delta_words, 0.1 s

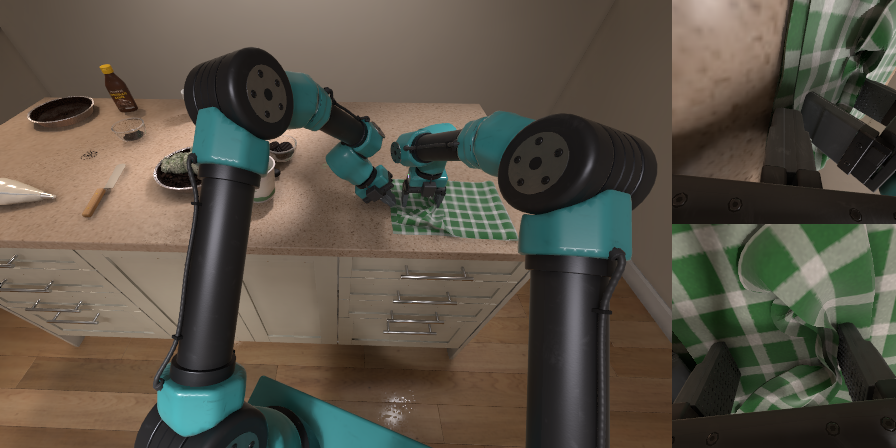R 244 569 603, 2 100 0, 100 -2 -5, 82. L 158 567 606, 71 71 -4, 71 -71 -4, 0. Camera 1500, 0 74 67, 100 0 0

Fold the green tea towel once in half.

R down 3 tipaway 0 close 10 L down 2 tipaway 0
